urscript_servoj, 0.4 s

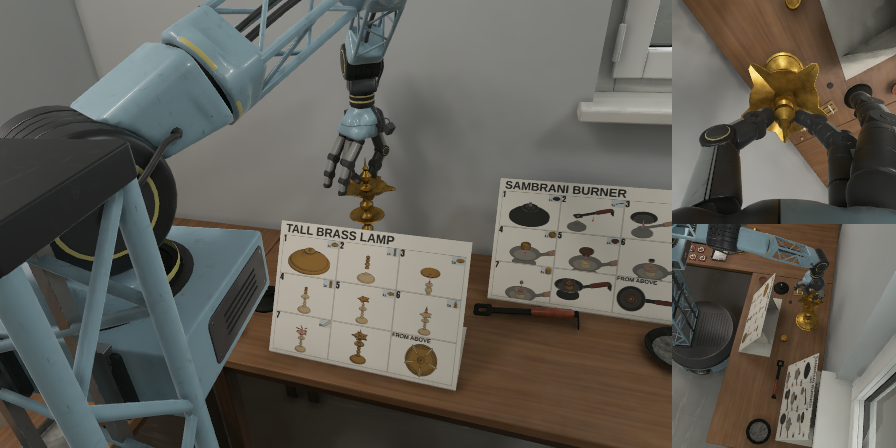R joints 34 65 43 81 -49 55 -118, 834 -116 289, -1 1 -100, -76 65 1, 23, tips 0 -24 176, 30 94 176, 0 23 178, -30 95 177. Torso joints 724. Camera -279 -336 805, 83 23 -50, 22 -97 -7
servoj([0.5955, 1.1257, 0.7591, 1.4126, -0.8566, 0.9584, -2.0556])
rq_move(216)
set_thumb([0.000, -0.024, 0.176])
set_index([0.030, 0.094, 0.176])
set_middle([0.000, 0.023, 0.178])
set_ring([-0.030, 0.095, 0.177])
set_torso([0.724])

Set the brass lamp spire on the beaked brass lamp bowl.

servoj([0.5926, 1.1272, 0.7576, 1.4123, -0.8572, 0.9567, -2.0531])
rq_move(242)
set_thumb([0.000, -0.009, 0.171])
set_middle([0.000, 0.001, 0.169])
set_ring([-0.030, 0.095, 0.176])
